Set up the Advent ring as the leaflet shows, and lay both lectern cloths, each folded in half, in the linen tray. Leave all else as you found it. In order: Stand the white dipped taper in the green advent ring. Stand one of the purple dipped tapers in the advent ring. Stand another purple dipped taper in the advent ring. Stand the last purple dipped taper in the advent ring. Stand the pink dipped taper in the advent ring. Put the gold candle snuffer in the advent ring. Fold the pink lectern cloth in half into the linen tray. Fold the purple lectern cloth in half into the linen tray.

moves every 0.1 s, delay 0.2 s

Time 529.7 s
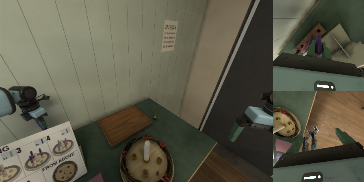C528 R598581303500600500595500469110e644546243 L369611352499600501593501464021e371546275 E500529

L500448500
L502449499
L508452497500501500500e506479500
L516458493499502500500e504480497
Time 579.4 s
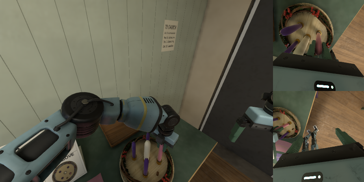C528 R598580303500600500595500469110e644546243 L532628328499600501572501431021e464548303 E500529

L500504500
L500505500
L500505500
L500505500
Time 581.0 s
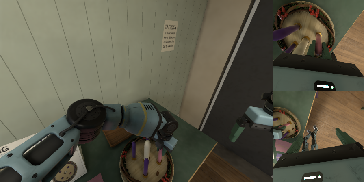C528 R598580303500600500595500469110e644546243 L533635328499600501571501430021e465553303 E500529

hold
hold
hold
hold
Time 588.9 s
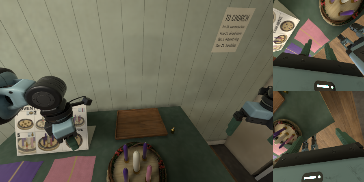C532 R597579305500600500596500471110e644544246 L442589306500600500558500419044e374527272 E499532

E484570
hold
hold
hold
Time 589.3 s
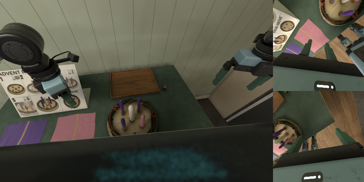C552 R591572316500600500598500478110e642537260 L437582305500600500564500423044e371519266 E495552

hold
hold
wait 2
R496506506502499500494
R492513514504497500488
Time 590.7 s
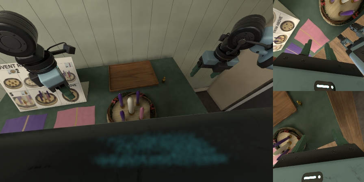C554 R578590337500598520600501492080e637539273 L436581305499600500564501424044e371519266 E494554

R481526530509495499500
R481526530509495500494
R482527530510494500500
R483527529510494500494
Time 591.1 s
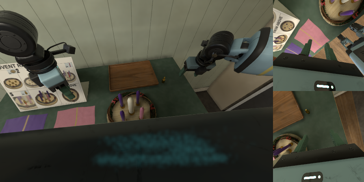C554 R570602350499595533600501500068e631541282 L436581306499600500564501424044e371519266 E494554

R485530527507495500500
R486532525505496500493
R487534523505496501500
R488535521504496501494
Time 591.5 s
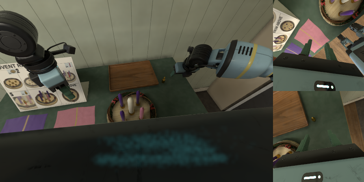C554 R562615362496590543600500509055e625547290 L436581306499600500564501424044e371519266 E494554

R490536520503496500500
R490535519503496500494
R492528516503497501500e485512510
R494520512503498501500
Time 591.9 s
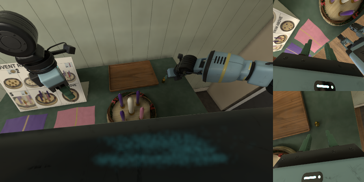C554 R557630372493588547599500515042e617555297 L436581305499600500564501424044e371519266 E494554

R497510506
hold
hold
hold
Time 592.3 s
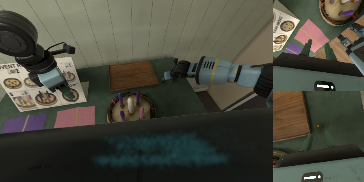C554 R555638375491587549598500518042e612559300 L436581305500600500564501424044e371519266 E494554

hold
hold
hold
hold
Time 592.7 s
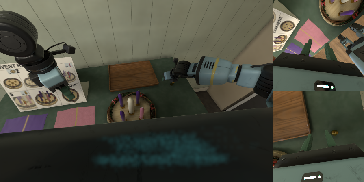C554 R555638375491586549598500518042e612559300 L436581305500600500564500424044e371519266 E494554

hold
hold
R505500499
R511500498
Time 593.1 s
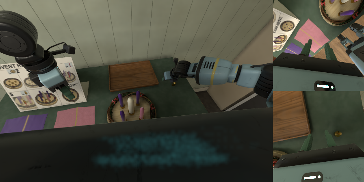C554 R555638375491586549598500518042e612559300 L436581305500600500564500424044e371519266 E494554

R516501497
R520501495
R522501495
R521501495
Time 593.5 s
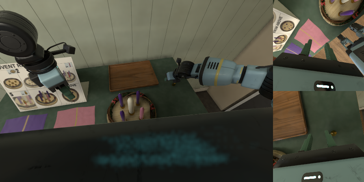C554 R560638374491586550598500517042e615559298 L436581305500600500564500424044e371519266 E494554

R519502495
R517504497
R512509502
R506515506500500500504
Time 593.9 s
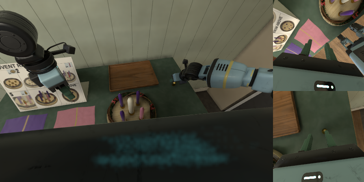C554 R569638372491586550598500518042e621558293 L436581305500600500564500424044e370519266 E494554

R501518509
R499519511
R498519511
R497518510
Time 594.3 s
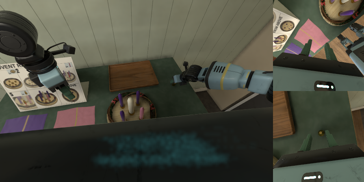C554 R572645375491586550598500518046e619560293 L436581305500600500565500424044e371519266 E494554

R498515508
R499511506500500500503
R500505504
R499501501500500500495
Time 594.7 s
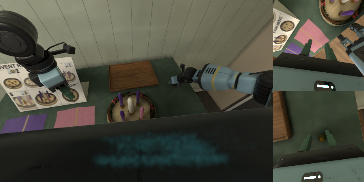C554 R571652379491586549598500518048e614565297 L436581305500600500564500424044e371519266 E494554

hold
hold
hold
hold
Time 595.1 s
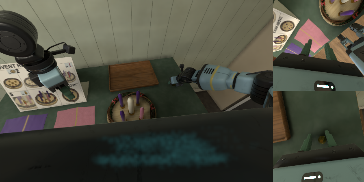C554 R571653380491586549598500518044e613565297 L436581305500600500564500424044e371519266 E494554

R503500499
R505501498
R506501497
R505500497
R504500498
hold
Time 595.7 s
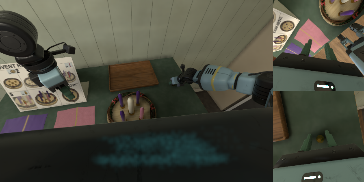C554 R572653379491586549598500518044e614565297 L436581305500600500564500424044e370519266 E494554

hold
R500500500500500500490
hold
hold
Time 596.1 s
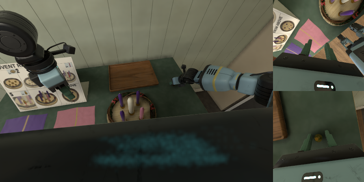C554 R573653378491586549598500518044e615565296 L436581305500600500564500424044e371519266 E494554

hold
R500500500500500500466
hold
R500500500
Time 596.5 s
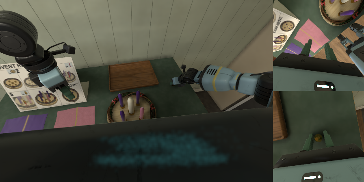C554 R573653378491586549598500518027e615565296 L436581305500600500564500424044e371519266 E494554

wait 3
R500493499
R499484498
R499474498
R499469496
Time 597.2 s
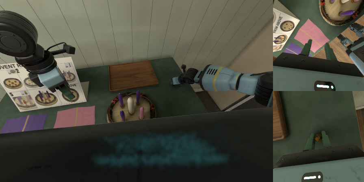C554 R573652378491586549598500518023e615565296 L436581305500600500564500424044e371519266 E494554

R497472491
R493479485
R490488478e510491493
R488494472
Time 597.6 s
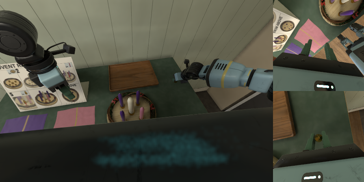C554 R573640376491586550598500518023e620559293 L436581305500600500564500424044e371519266 E494554

R487497469
R486497468
R487498468
R487498469
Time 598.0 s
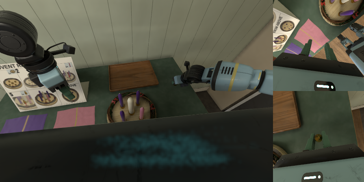C554 R567636364491586550598500518023e624556289 L436581305500600500564500424044e371519266 E494554

R487499469
R487499468
R487498468
R487498468
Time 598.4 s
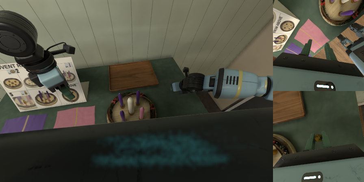C554 R561635350491586550598500518023e627557285 L436581305500600500564500424044e370519266 E494554

R487498469
R487499469
R485499469
R483499470e494505505
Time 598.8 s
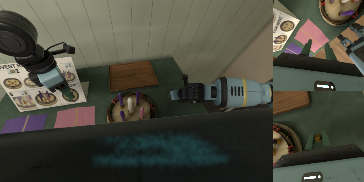C554 R556635336491586550598500518023e629559283 L436581305500600500564500424044e370519266 E494554

R481499472
R479500474
R477501474
R476500475
